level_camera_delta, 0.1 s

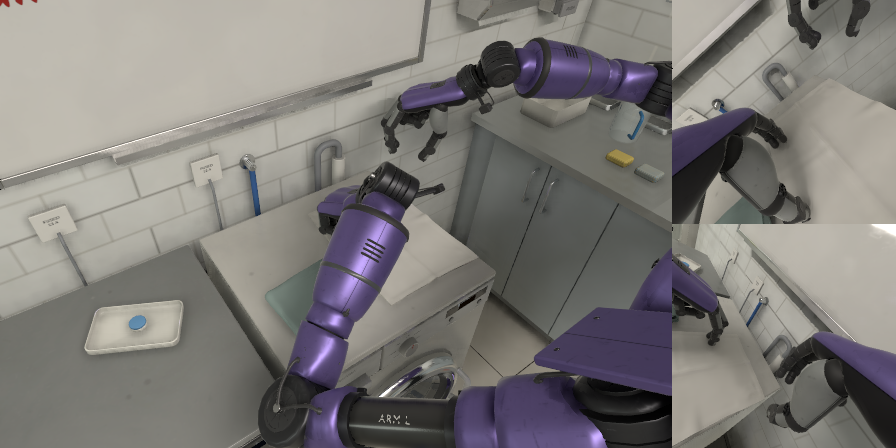R 220 742 1157, -13 99 5, -93 -14 35, 62, tips 26 38 218, 41 126 219, 11 126 219, -17 70 116, -38 68 104. L 61 871 886, 0 100 0, 53 0 -85, 141, tips 26 2 218, 41 -165 220, 11 -166 219, -17 -71 116, -37 -68 104. Camera 898, 1 67 74, 100 -1 0

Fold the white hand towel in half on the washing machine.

R500500500500500500501t500500500i500501500m500500501r500500500l501500500 L494502495499499499499t500499500m500501501r500500500l500500500
